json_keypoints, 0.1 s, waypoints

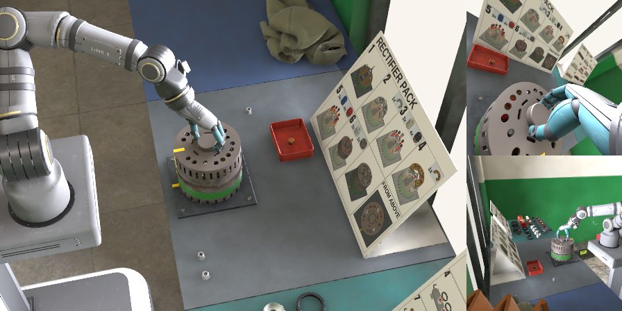R 445 0 143, 0 0 -100, 71 -70 -1, 38, tips 12 14 104, 20 65 105, 6 65 105. Base. Camera 315 -1001 1279, 12 64 -76, 98 -21 -2
{"arm": {"points": [445.9, 0.0, 263.3, 424.9, 20.8, 143.5, 465.8, -19.9, 143.1], "thumb": [12.1, 14.5, 104.3], "index": [20.3, 64.7, 105.2], "middle": [5.6, 64.9, 105.1]}, "base": [0.0, 0.0, 0.000]}

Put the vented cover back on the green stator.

{"arm": {"points": [447.4, -2.3, 263.3, 431.7, 13.7, 143.4, 462.0, -17.5, 143.2], "thumb": [14.4, 34.3, 100.1], "index": [19.0, 54.1, 103.4], "middle": [5.5, 55.1, 102.6]}, "base": [0.1, -0.5, -0.001]}
